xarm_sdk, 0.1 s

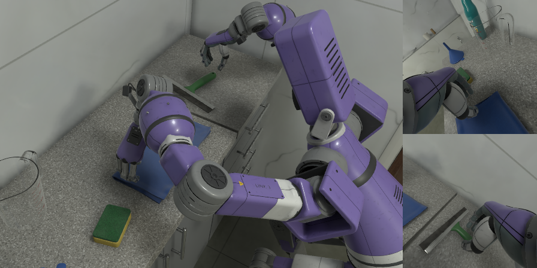R 560 -168 137, 0 0 -100, 100 0 0, 31, tips 15 24 124, 21 70 125, 4 70 125, -12 70 122. L 556 302 80, 0 -11 -99, 2 -99 11, 30, tips 15 -24 124, 21 -69 125, 4 -70 125, -12 -70 122. Camera 150 828 847, 28 -66 -69, -88 -46 8
right.set_servo_cartesian([559.8, -167.7, 136.8, -179.8, 0.1, 90.1])
right.set_gripper_position(271)
right.move_thumb(15.3, 24.1, 124.1)
right.move_index(21.0, 69.7, 124.9)
right.move_middle(4.1, 69.7, 125.0)
right.move_ring(-12.5, 69.7, 121.5)
left.set_servo_cartesian([556.0, 302.4, 80.1, 173.7, 0.0, 1.4])
left.set_gripper_position(270)
left.move_thumb(15.1, -23.9, 124.3)
left.move_index(21.0, -69.2, 125.5)
left.move_middle(3.9, -69.5, 125.3)
left.move_ring(-12.4, -69.9, 121.5)

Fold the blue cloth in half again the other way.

right.set_servo_cartesian([559.6, -167.6, 136.9, -179.8, 0.1, 90.1])
right.set_gripper_position(274)
right.move_thumb(15.3, 24.2, 124.2)
right.move_index(21.0, 69.6, 125.0)
right.move_middle(3.8, 70.1, 125.1)
right.move_ring(-12.5, 69.8, 121.5)
left.set_servo_cartesian([554.5, 300.8, 67.1, 173.7, 0.0, 1.3])
left.move_thumb(15.1, -24.0, 124.3)
left.move_index(21.0, -69.1, 125.5)
left.move_middle(3.9, -70.3, 125.5)
left.move_ring(-12.4, -70.3, 121.7)
